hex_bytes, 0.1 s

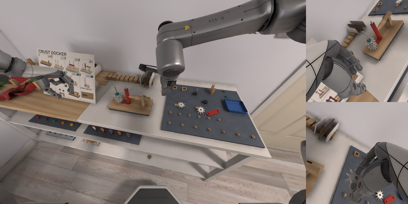R 60 341 407, -4 100 3, 34 -1 94, 12, tips 16 31 125, 17 70 127, 7 48 67, -11 46 60. L -404 328 376, 0 100 0, -63 0 -78, 30, tips 15 -28 135, 26 -74 136, 7 -74 135, -11 -44 71. Base. Head 0 46. Camera 531, 0 72 70, 100 0 0

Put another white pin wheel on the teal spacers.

9127F880F800800800FFF800800800800800800800800800800800800800800800800800800B67800800800800800800800800800800800800800800800800800
